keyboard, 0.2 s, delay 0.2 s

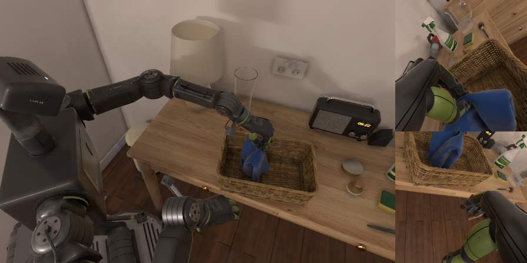R 32 684 286, 0 100 -1, 84 0 55, 89, tips 15 -5 124, 21 99 125, 4 99 125, -13 99 121, -28 98 105. L 221 679 546, 21 98 -5, -95 22 21, 0, tips 15 -34 123, 21 -48 125, 5 -47 126, -13 -47 121, -28 -49 109. Camera 863, -2 73 68, 100 3 0

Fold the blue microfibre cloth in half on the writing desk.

R> x1 L> a27 r2 w4 i1 j2
